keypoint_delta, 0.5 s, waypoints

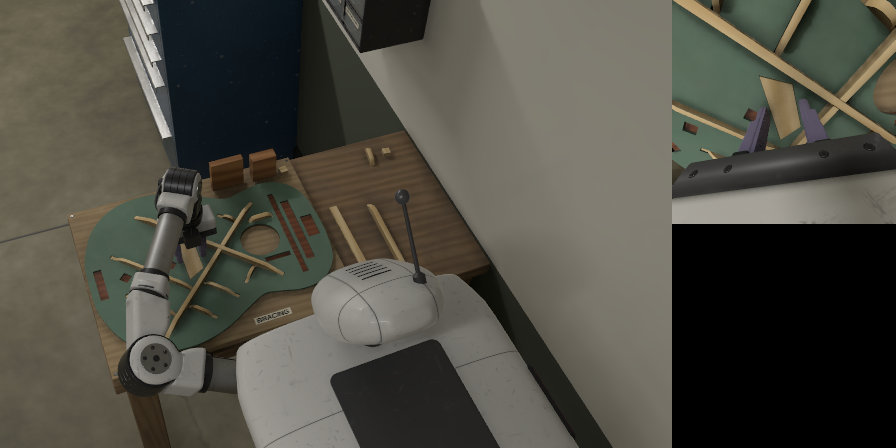R -215 1382 991, 0 100 0, 92 0 39, 40. Base. Camera 1404, 6 78 62, 100 -7 0

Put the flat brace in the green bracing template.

R542471514 B500500500
